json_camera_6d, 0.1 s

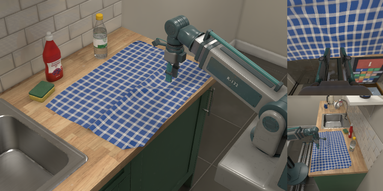R 115 -80 1489, -4 77 63, 62 -48 62, 29. Base. Camera 1124, 4 -78 -63
{"arm": {"position": [0.115, -0.080, 1.489], "rotation": [-0.787, -0.414, 0.458, 0.616, -0.482, 0.623], "gripper": 0.029}, "base": [0.000, 0.000, 0.000]}

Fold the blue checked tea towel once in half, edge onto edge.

{"arm": {"position": [0.068, -0.048, 1.447], "rotation": [-0.886, -0.322, 0.335, 0.462, -0.543, 0.701], "gripper": 0.032}, "base": [0.000, 0.000, 0.000]}
